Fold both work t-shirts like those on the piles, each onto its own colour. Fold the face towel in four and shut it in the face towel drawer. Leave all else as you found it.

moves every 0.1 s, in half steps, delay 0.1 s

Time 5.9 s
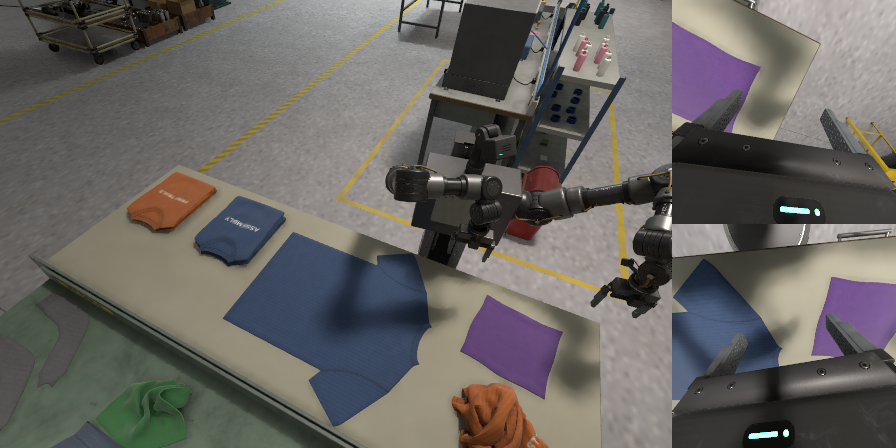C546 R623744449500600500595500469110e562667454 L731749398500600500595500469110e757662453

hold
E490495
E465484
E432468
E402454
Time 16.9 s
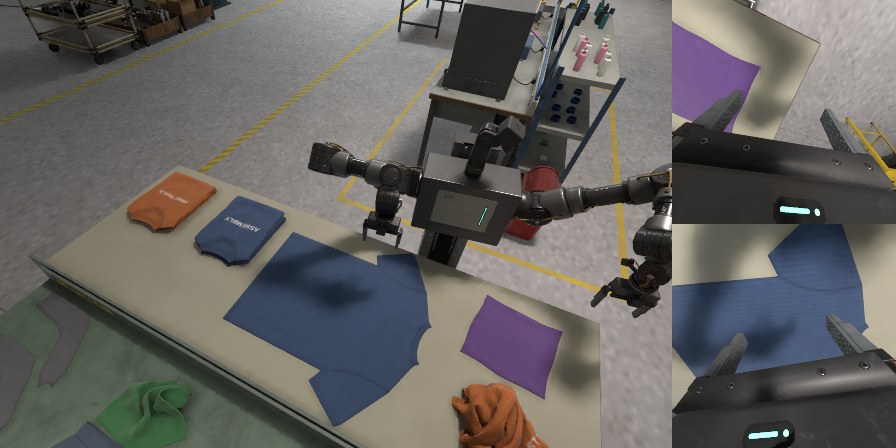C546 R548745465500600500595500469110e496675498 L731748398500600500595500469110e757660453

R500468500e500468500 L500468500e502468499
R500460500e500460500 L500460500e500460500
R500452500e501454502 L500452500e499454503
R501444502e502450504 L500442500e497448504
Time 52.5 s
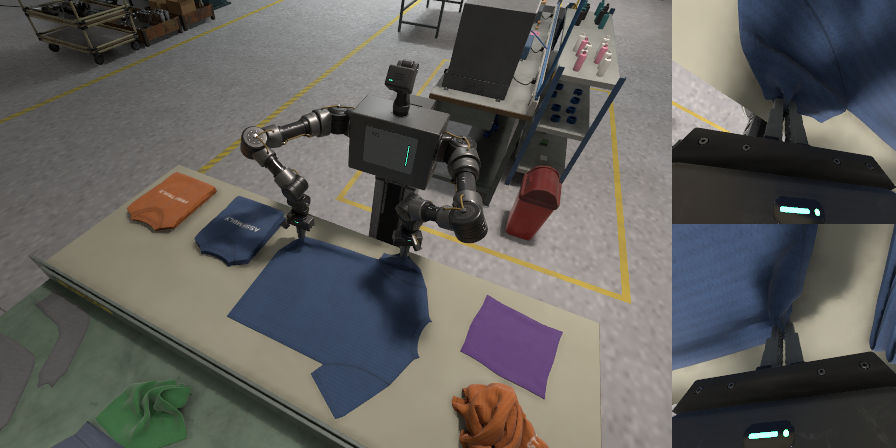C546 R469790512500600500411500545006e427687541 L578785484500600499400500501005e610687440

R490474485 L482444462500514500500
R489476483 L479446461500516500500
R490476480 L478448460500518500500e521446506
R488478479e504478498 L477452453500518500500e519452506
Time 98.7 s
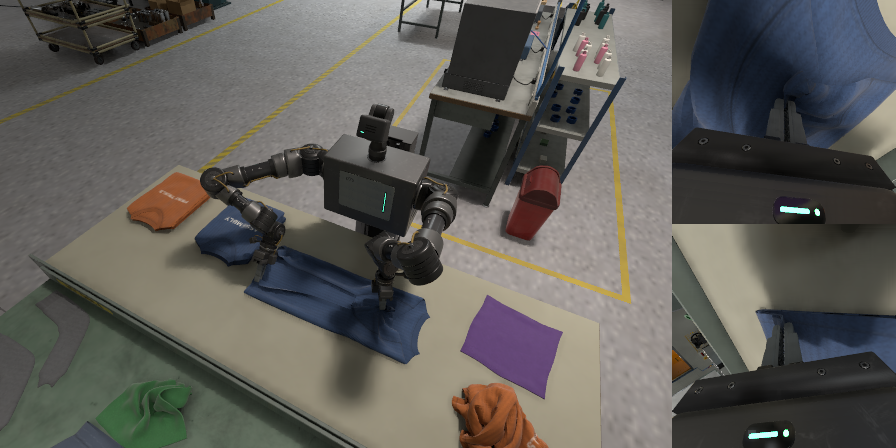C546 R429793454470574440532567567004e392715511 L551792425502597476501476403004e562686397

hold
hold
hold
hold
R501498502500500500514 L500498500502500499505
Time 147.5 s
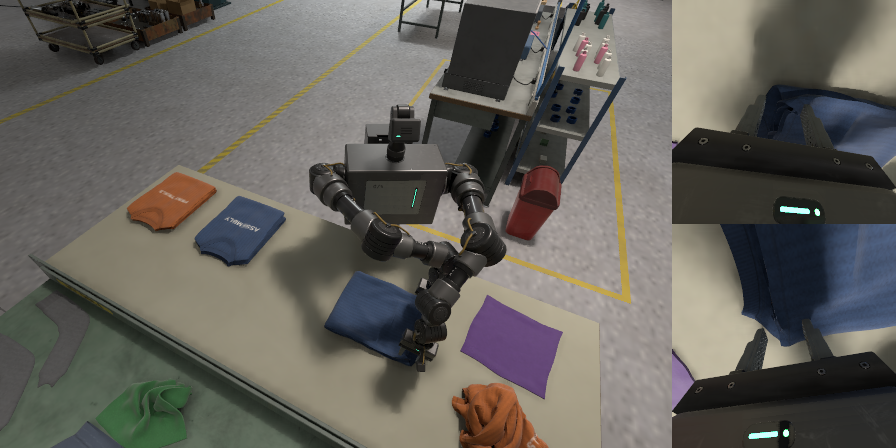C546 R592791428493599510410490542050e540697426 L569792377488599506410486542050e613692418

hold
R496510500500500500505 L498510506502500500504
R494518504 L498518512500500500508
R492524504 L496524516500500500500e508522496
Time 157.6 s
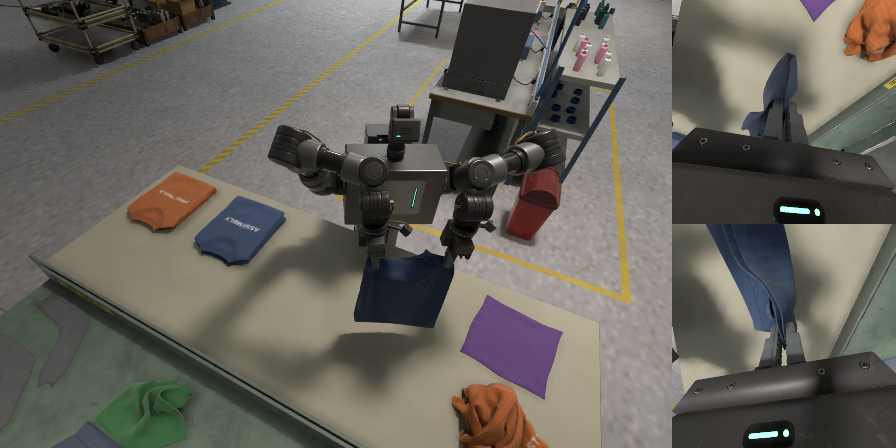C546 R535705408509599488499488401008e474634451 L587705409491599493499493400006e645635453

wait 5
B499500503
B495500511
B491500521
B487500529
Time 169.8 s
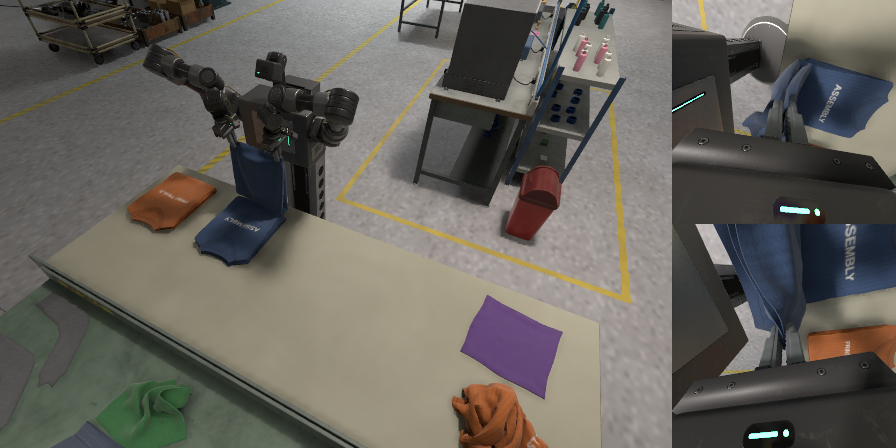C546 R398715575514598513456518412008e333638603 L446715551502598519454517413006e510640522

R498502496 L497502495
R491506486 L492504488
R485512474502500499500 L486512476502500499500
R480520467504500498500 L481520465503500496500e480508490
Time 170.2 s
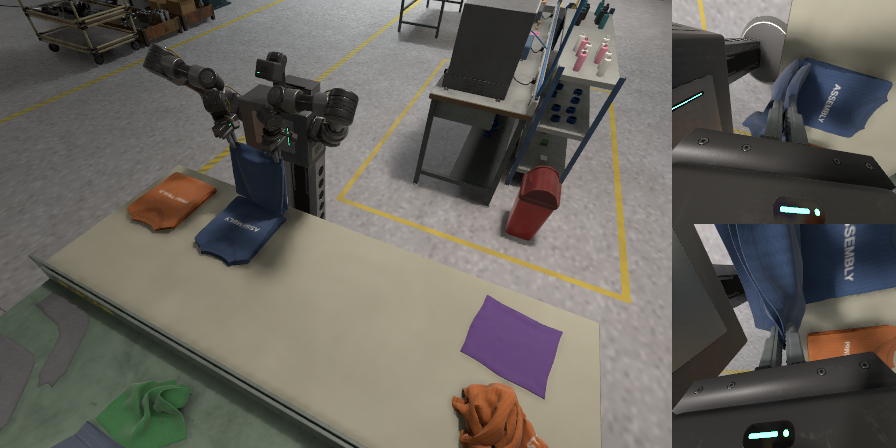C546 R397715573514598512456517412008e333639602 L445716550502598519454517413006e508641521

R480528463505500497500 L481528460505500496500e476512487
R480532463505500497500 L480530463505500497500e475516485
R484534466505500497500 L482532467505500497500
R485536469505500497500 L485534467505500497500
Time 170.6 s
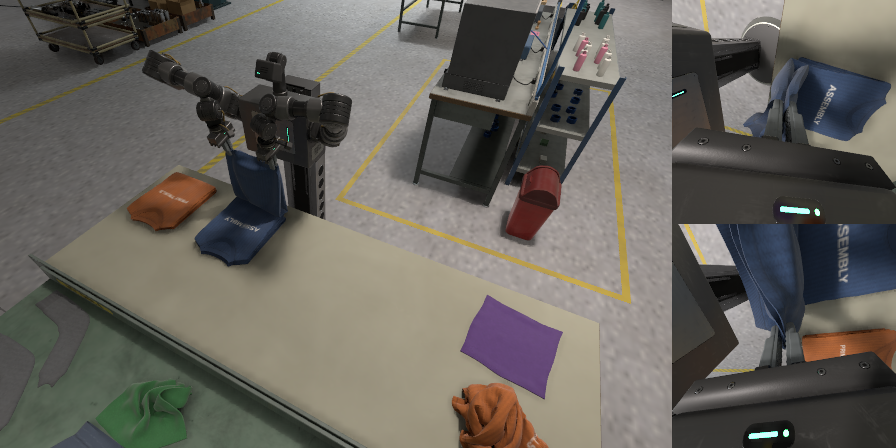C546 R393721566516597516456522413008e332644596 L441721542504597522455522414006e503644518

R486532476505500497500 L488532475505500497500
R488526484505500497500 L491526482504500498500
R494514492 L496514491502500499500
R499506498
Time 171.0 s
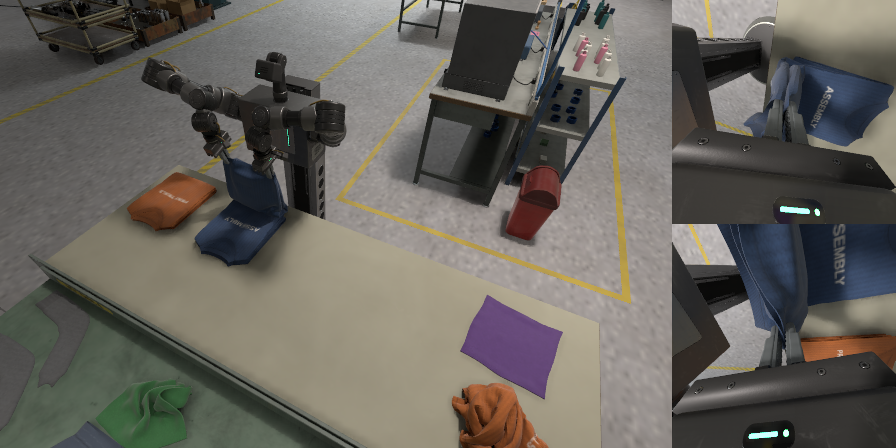C546 R390727561518596520457526414008e332648592 L439727537506596526455525414006e500648515

L501500502
hold
hold
hold
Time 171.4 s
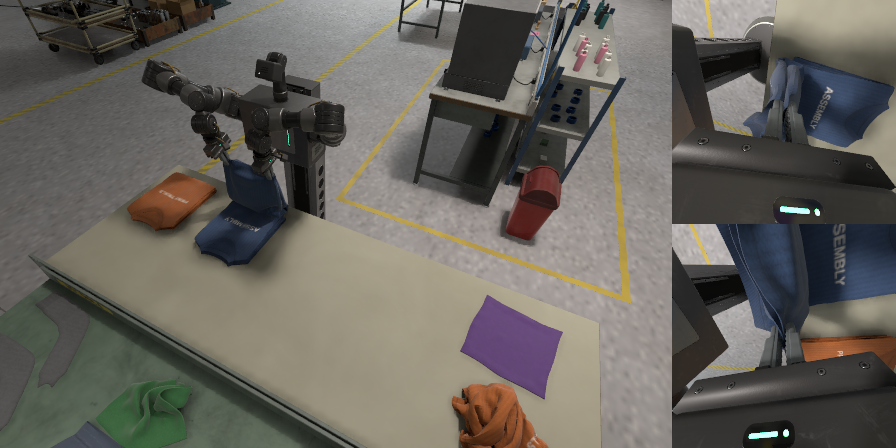C546 R390727561518596520457526413008e332648592 L439728537506597526455525414006e500648514

hold
hold
R500498500
hold
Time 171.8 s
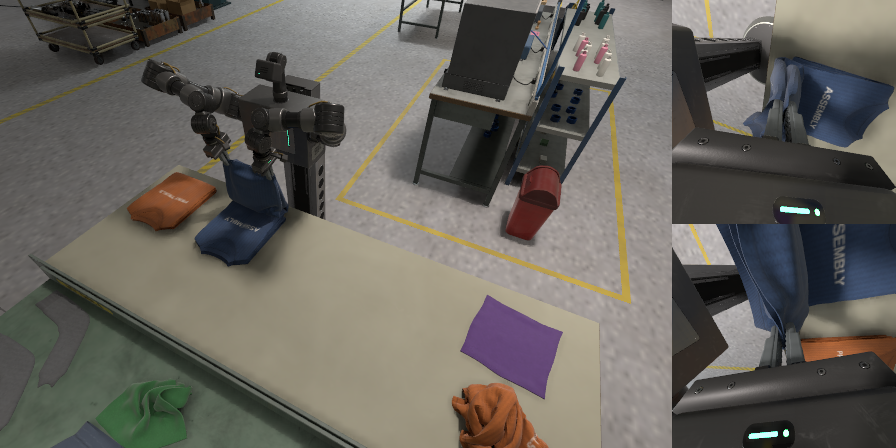C546 R390727561518596520457526413008e332648592 L439728537506597526455525414006e500648514

hold
hold
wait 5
B501500500
B510500498
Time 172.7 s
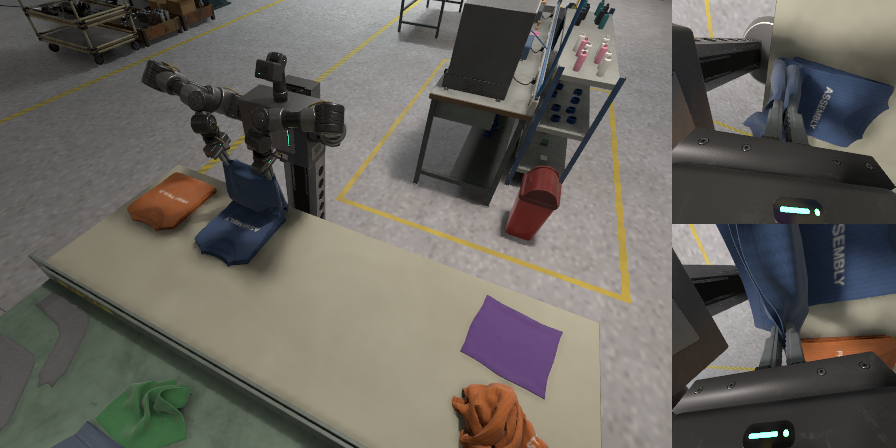C546 R390727561518596520457526413008e332648592 L439728537506597526455525414006e500648514

B524500496
L497502495502500499500 B537500492
B541499490
R494504492 B535499491
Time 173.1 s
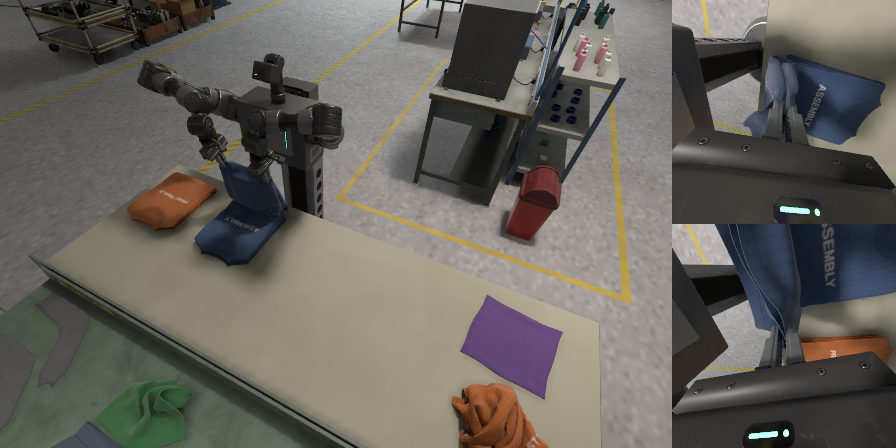C546 R385727552518597519456525414008e325648582 L434727527506597526454525415006e492648501

B520500496
hold
R512492519498500501500
hold
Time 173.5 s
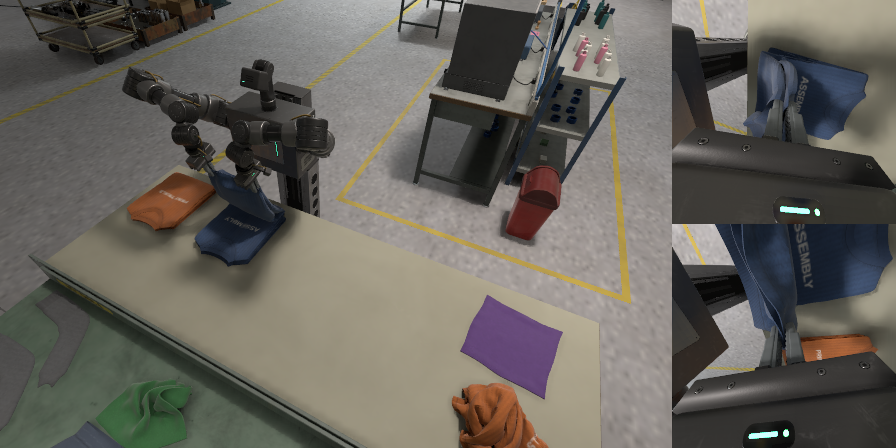C546 R380728546518596520455526415008e322648578 L428728520507596526453526416006e489648496

hold
hold
hold
hold
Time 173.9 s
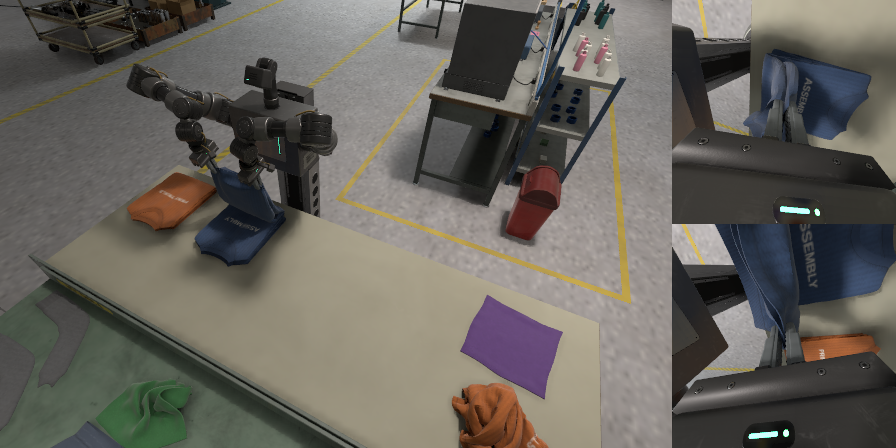C546 R380728545518596520455526415008e323648578 L429728520506596526453526415006e489648497

R504496509
hold
hold
hold
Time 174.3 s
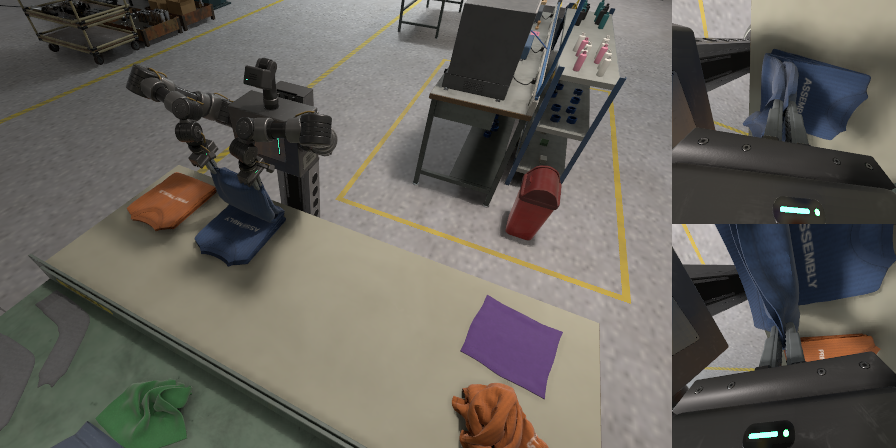C546 R381727546518596519455526414008e323648578 L429727521506596526453525415006e489648497

hold
hold
hold
hold
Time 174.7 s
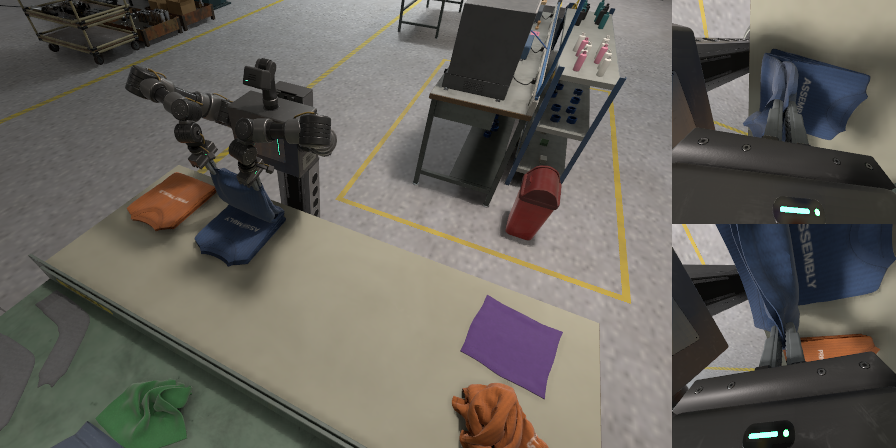C546 R380727546518596520455526414008e323648578 L429728521506596526453526415006e489648497

R497508490502500499500 L496506491502500499500
R492516479504500498500 L493516481504500498500
R488526468505498497500 L490526471505498497500
R487532460507498496500 L489532465507498496500
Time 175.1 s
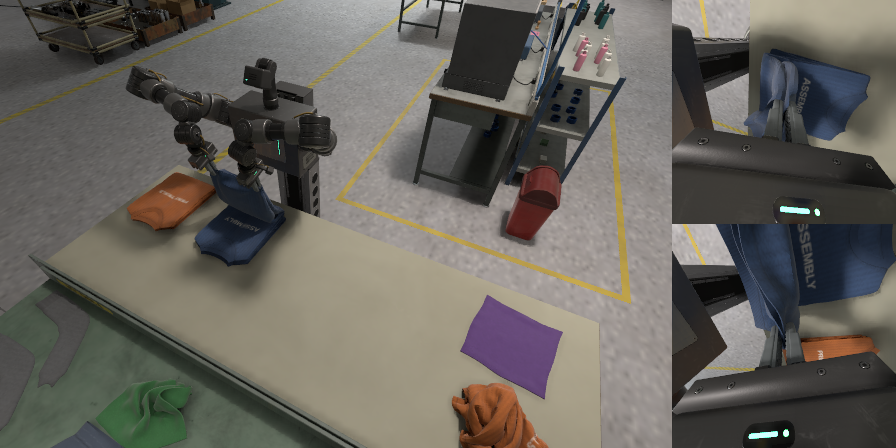C546 R379729543519596521456527415008e323650575 L428729519507596527454527416006e487650495

R487536457507498496500 L488538463507498496500
R487538460507498496500 L487540464507500496500
R486540462507498496500 L485540465507500496500
R487540464507498496500 L484540463507500496500
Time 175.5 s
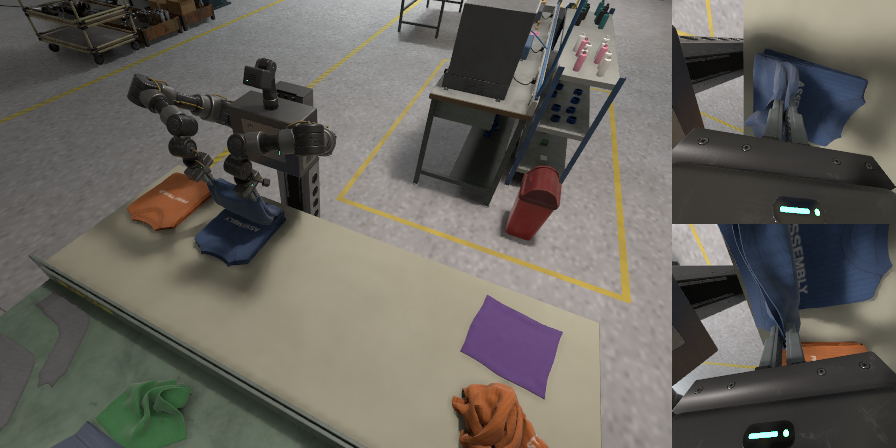C546 R377737535521594526458533416008e326655568 L425737511509594533455533417006e481656492

R485540465505500497500 L485542465505498497500
R483542466505500497500 L485544465505500497500
R483544466507500496500 L485544465505500497500
R484546468506500495500 L483544466505500497500
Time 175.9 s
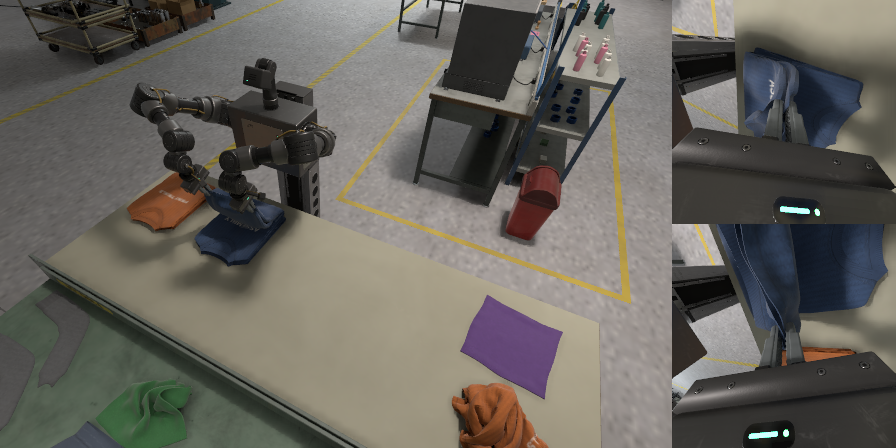C546 R373745528523592531459538417008e329661561 L422746504511592537456538419006e475662489

R485548470504500496500 L483546470505500497500
R487548473505500497500 L484546472505500497500e459526498
R487548473505500497500 L485548474504500496500
R487548473505500497500 L485550474505500497500
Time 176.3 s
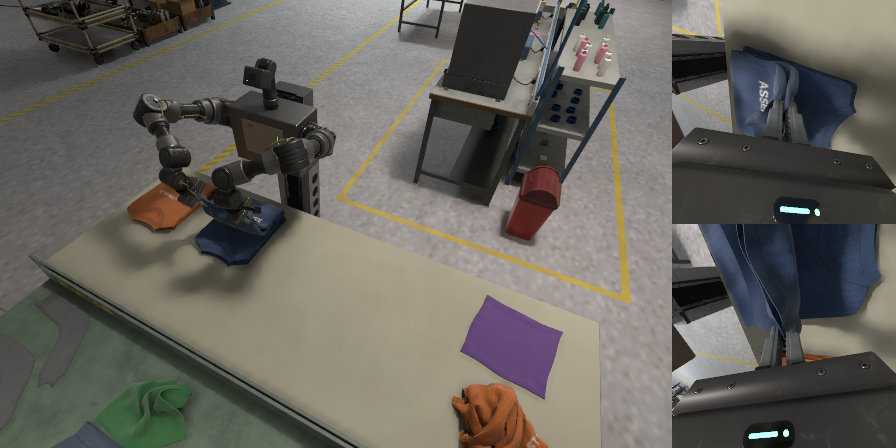C546 R370756521526590536460544419007e333669555 L418756497514590541457543421006e466668489

R485550474505500497500 L486552476505500497500
R486552476505498497500 L487550475505500497500
R488550477505500497500 L488550477505500497500
R488550477505500497500 L489550479505500497500
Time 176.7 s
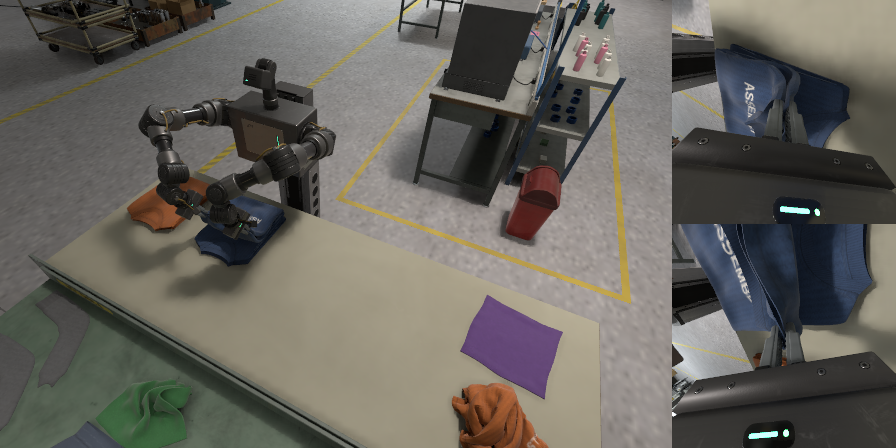C546 R367765516528588539462547421007e338677549 L416765493516588545458547422006e458676488

R489552479507500496500 L489550479507500496500
R490550480507500496500 L491548478507500496500
R493542486505500497500 L493542481505500497500
R495532489504500498500 L496532487504500498500e471536505
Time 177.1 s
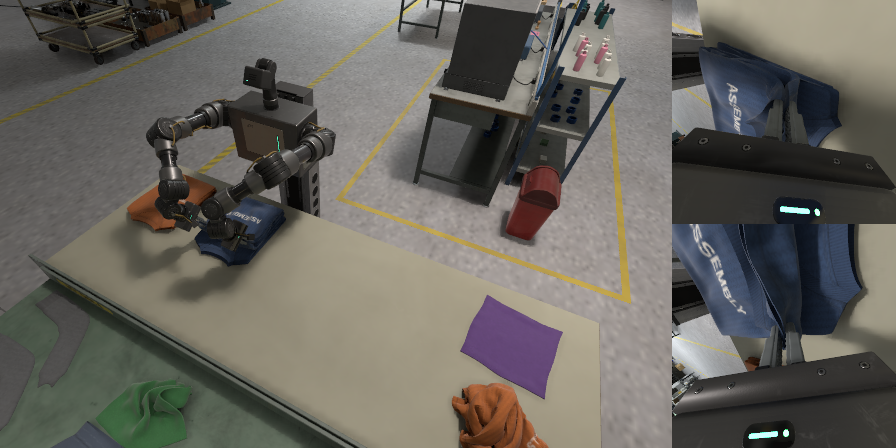C546 R365775512530585543463552423007e344686543 L414775488518585549459552425006e449685489

R498518496 L497516495e485528501
Le494512501
R501500502
hold
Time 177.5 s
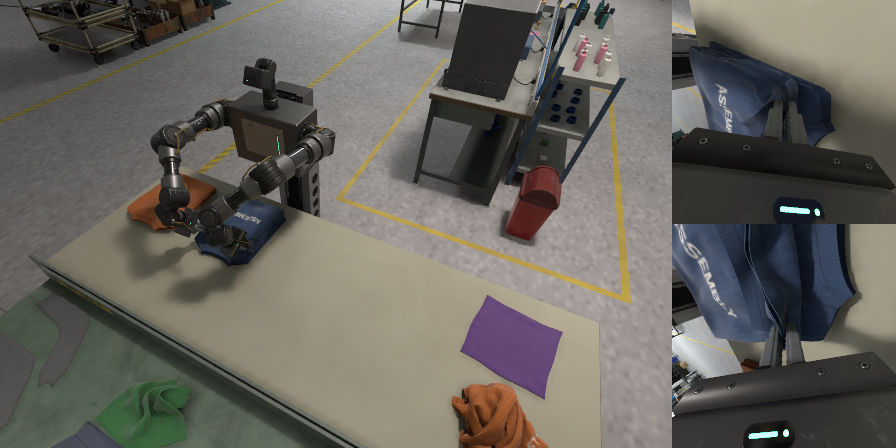C546 R365779511530585544463553424007e345689542 L413779487518585550460553425006e447689490

hold
R500500500
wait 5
R498510501 L499510503
R497520504502500499500 L498520505
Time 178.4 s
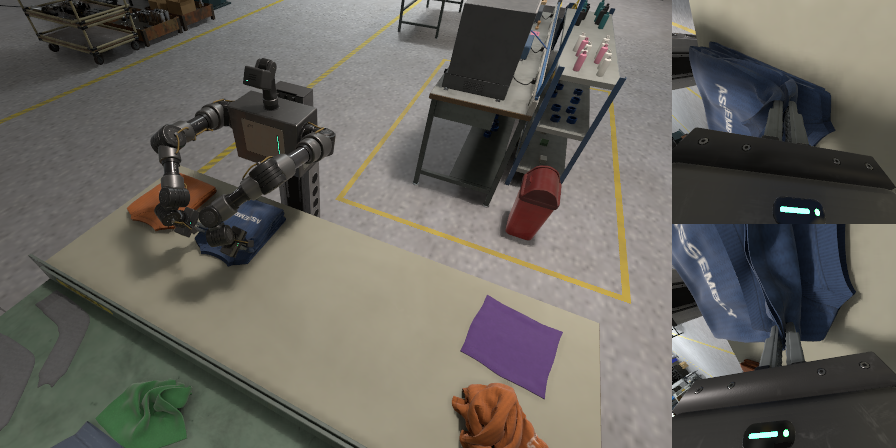C546 R365779511530585544463553424007e345689542 L413779487518585550460553425006e447689490

R497526504 L496526506
R497524504 L496524504
L497516504
hold
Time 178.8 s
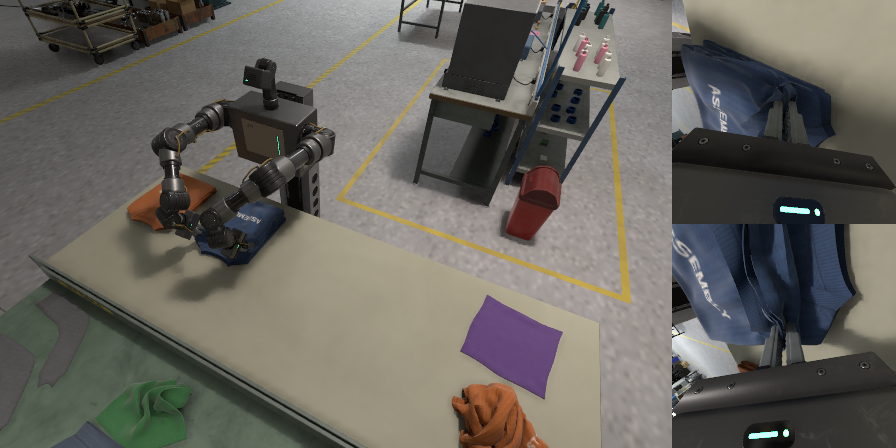C546 R364783512531584545463554424008e345692542 L413783488518585550460553425006e447692489

R499504503
L500502500
hold
hold
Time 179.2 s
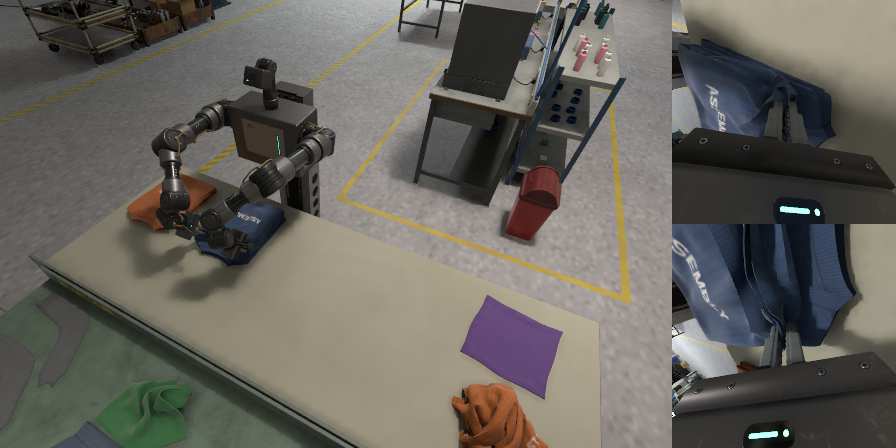C546 R364783512531584544463553424008e345692542 L413783488518585550459553425006e447692489

hold
R498500501498500501505 L500500500500500500503
R497498499496500502511 L499498498498500501512
R497496499 L498496496
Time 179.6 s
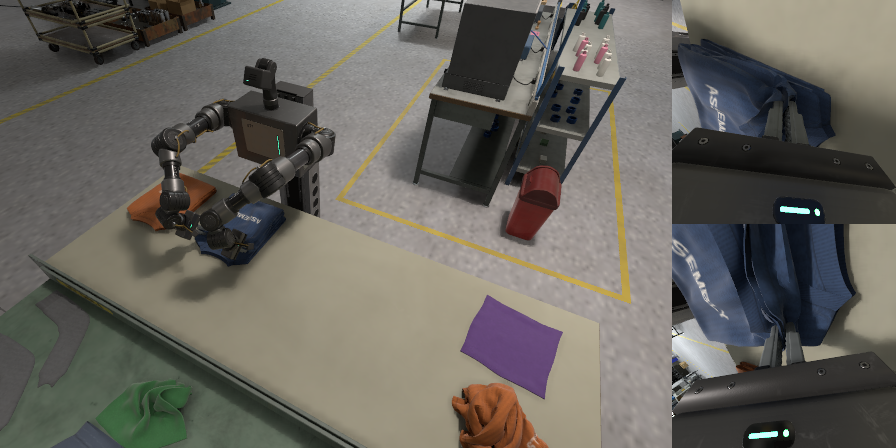C546 R364783512530585543463552423019e344691542 L412783488518585550459552425018e447692489

R499496498499500503510 L498494496496500502510
R499494498497500504500 L499494498
R501494497 L501494497496500502500
R499496498
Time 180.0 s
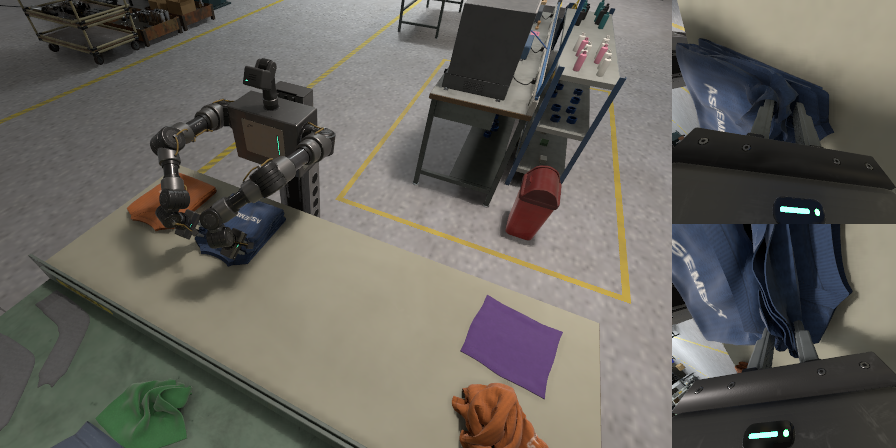C546 R364782511529586542462551422029e344690543 L412782487517586548459551424028e448691489

hold
hold
hold
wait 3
R496492491495500503500 L494494492494500501504
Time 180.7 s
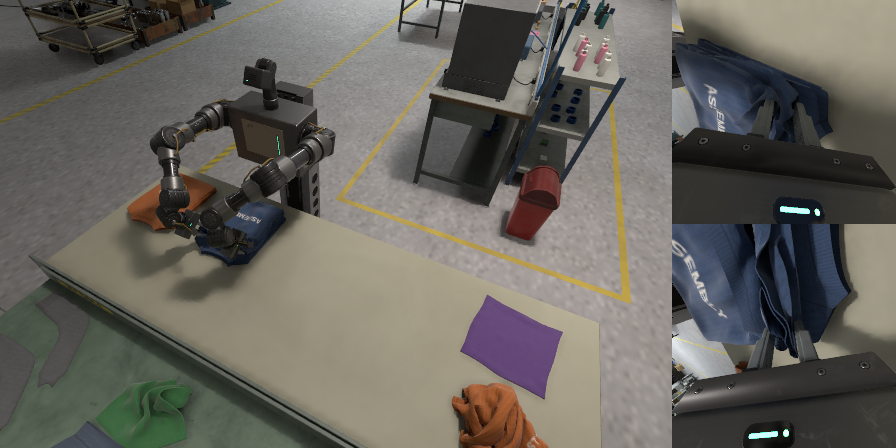C546 R364782511529586542462551422029e344690543 L412782487517586548459550424028e448691489

R488484481487500506505 L488486481488500504500
R485474474481500512500 L487474473479500508500
R485468474477500516500 L488466472474500511500
R490460480473500518500 L490458480470500511497
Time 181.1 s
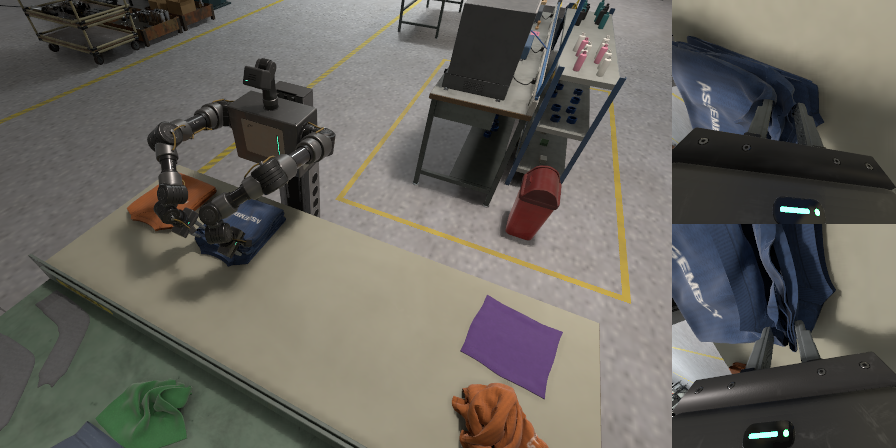C546 R361778506522592532459539417034e341684545 L410778482513592537457538418032e452686488

R500458491473500518497 L495456494470500511500
R506456504474500520500 L499454507469500509500
R510458511476500519500 L504456516469500509500
R512466514479500517500 L507466519475500508500
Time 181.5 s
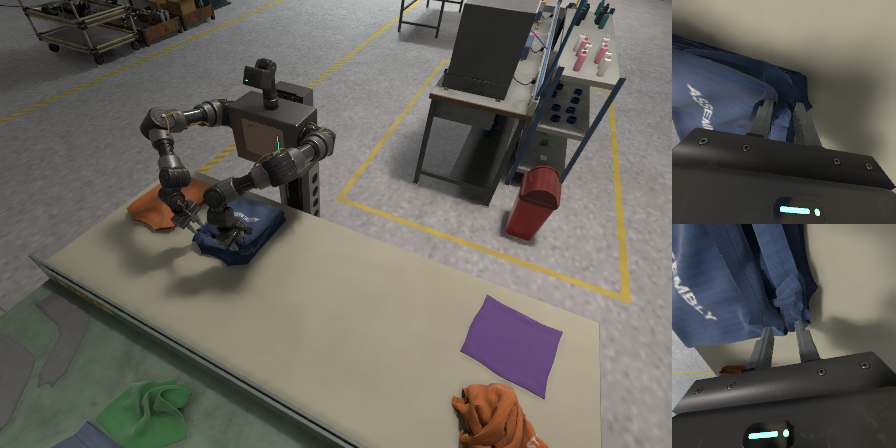C546 R362769506510598515455518412031e336673551 L409769483507599516455517412029e461676487

R512476514486500512500 L508476516483500506500
R507488510492500506500 L504488509492500502504
hold
hold
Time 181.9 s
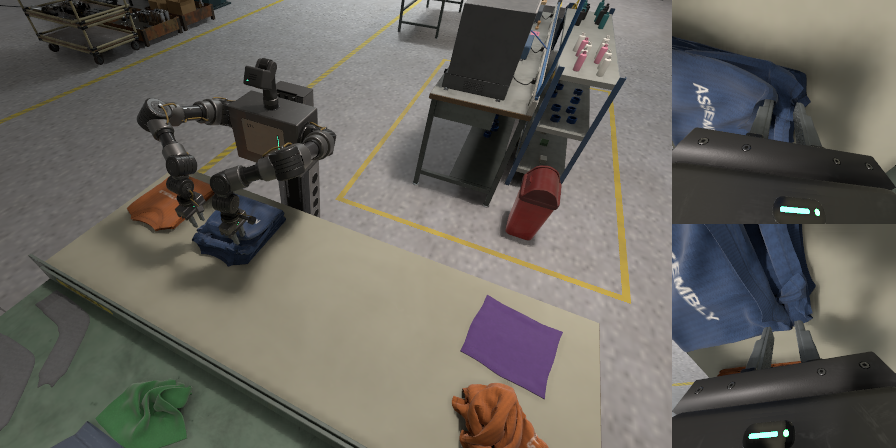C546 R363766508504600507455508411031e334669554 L410766485504600508455509411033e465672487

L500500500500500500497
L501500502
hold
hold
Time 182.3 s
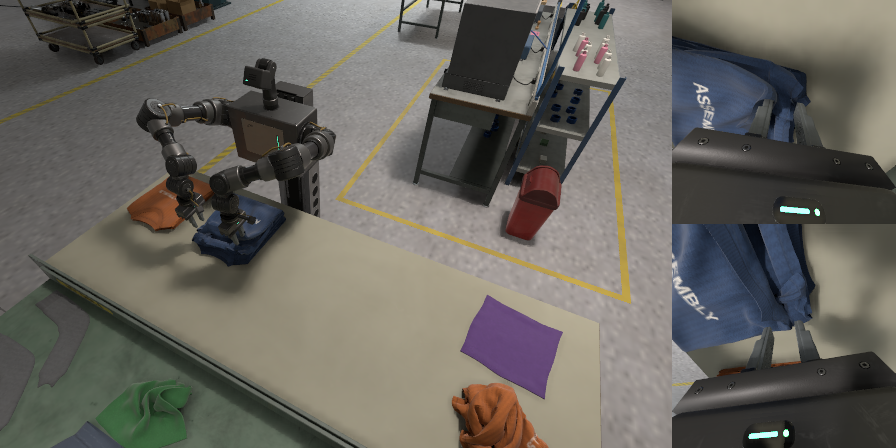C546 R363766508504600508455509411031e334669554 L410766485504600508455509411030e465672487

hold
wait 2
R500498500497500499497 L496506497
R500500500495500498492 L489514496501500502500
R498500501488500499500 L479522495503500505500
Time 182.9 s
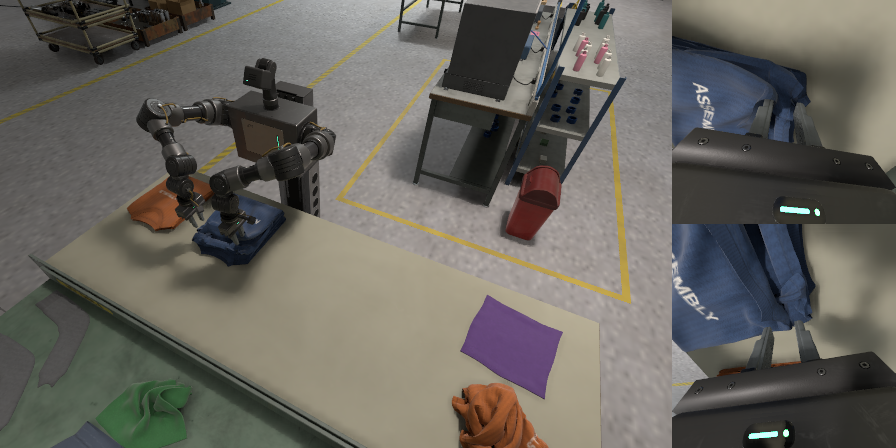C546 R363766508504600507455508411028e333669554 L410767485504600508455509411030e464674487

R499502503485500496495 L470524495504500509500
R497500508485500492500 L462516496507500514500e497516495
R498500514487500488500 L459504503508498516500e502514495
R496500524489500487500 L459488507509498518500e506508495
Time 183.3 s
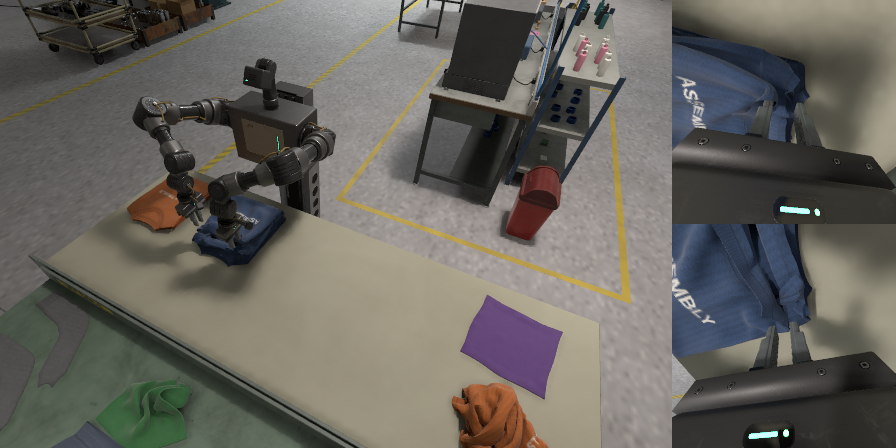C546 R363766509509600496455501411018e326669559 L402770484495599512454509412030e463677486

R496500531492500488500 L462480510508500516500
R494500528496500491500 L472478507506500513500
R496500520499500494503 L482482509504500509500
R498500510 L491488504
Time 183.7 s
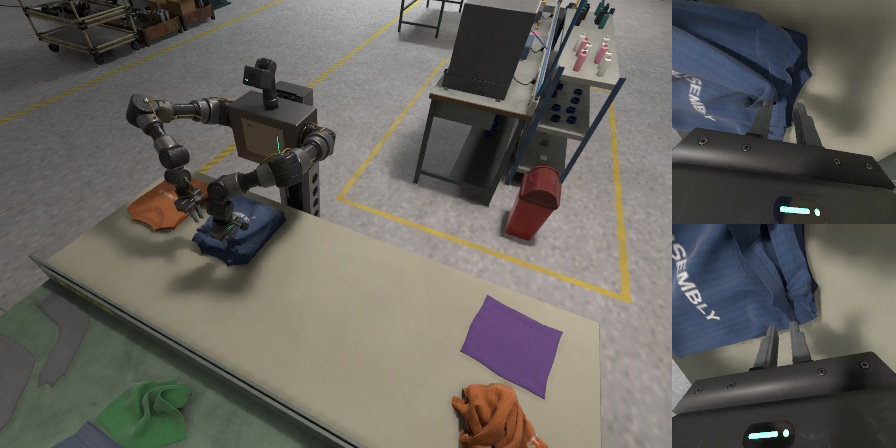C546 R362766515515599492455500411018e318670565 L396767486487598517454509412030e465678485

hold
R501500502500500500494
hold
hold
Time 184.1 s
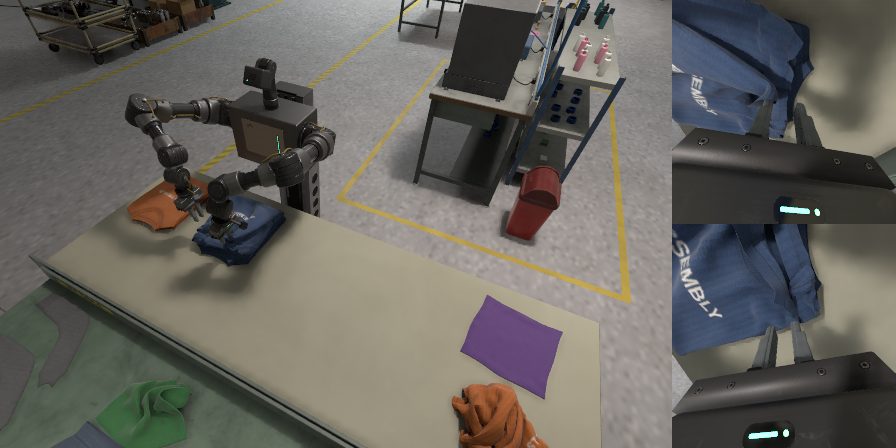C546 R362766515516598492455500411015e317670565 L396766486486597517453509412030e465677485

hold
hold
R513500496498500496500 L508504494501500502505
R527502491496500491495 L515510486
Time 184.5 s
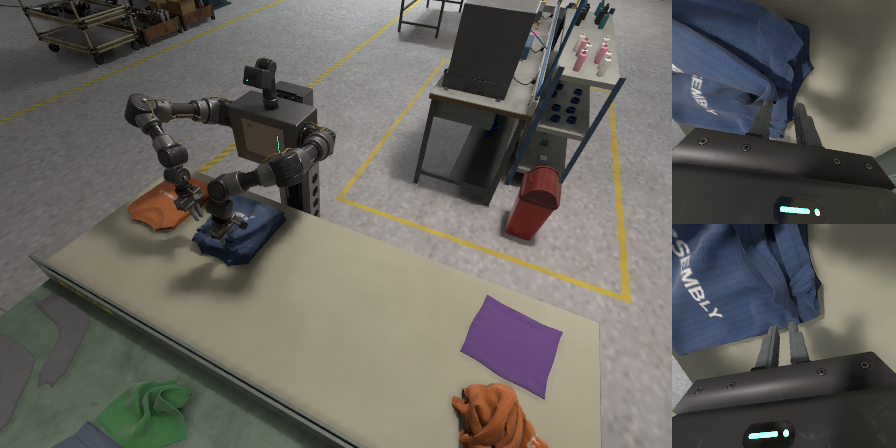C546 R363766515517598492455500411009e317670565 L397767485485597518453509412030e466678485

R544506485493500486500 L525516479500498504500
R557508480491500482500 L530518474501498506503
R561510479490500480500 L533520472501500506500
R560510477490500480500 L529520472499500507500
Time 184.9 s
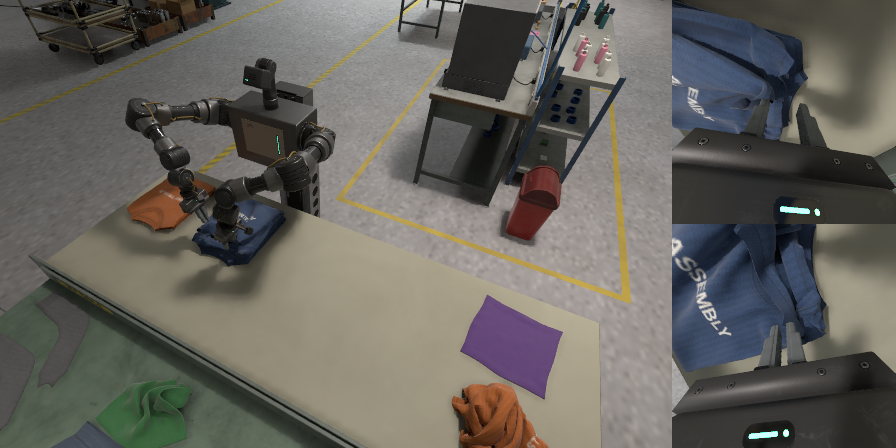C546 R373768511527595487455501411009e316676563 L402770481482597518454508412037e473681482

R555510477491500482500 L522522478
R556510479491500482497 L520522481498500505504
R556514479492500484500 L515522486499500507500
R555516477492500484491 L513522487499498507500
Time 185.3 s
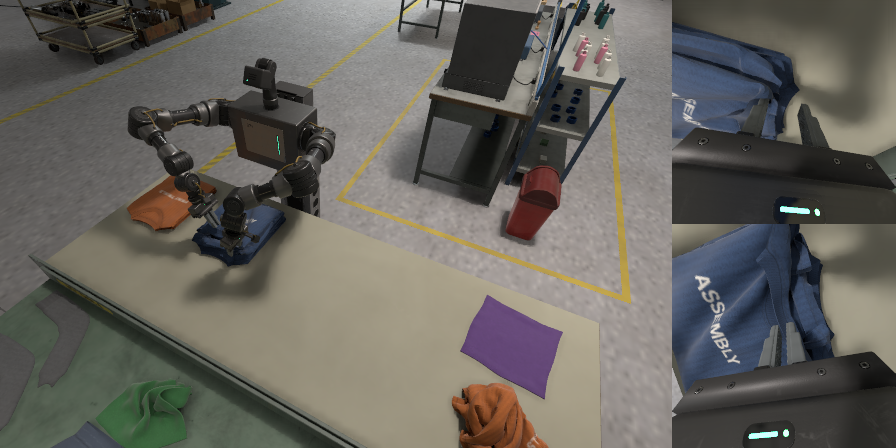C546 R384770507539590481455501411002e316683560 L406774477478596517454505412042e479684480

R555518475490500485500e511534481 L511522490499498507500
R551520477491500487500 L508520489499498507503
R552522479494500487500 L505520493499500507500
R552522479494500487500 L504520494499500507500
